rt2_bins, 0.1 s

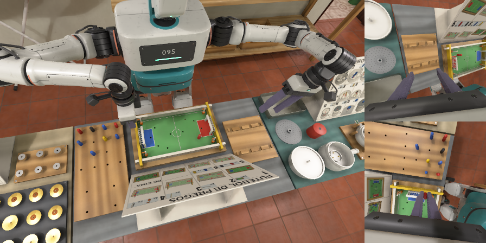R 328 -175 98, 0 -1 -100, -100 0 0, 12. L 390 363 139, 0 -34 -94, 0 -94 34, 76. Base. Camera 672 -116 747, -43 18 -89, 23 97 8

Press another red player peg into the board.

0 127 145 128 128 128 128 254 128 128 128 128 128 128 103 128 128 128
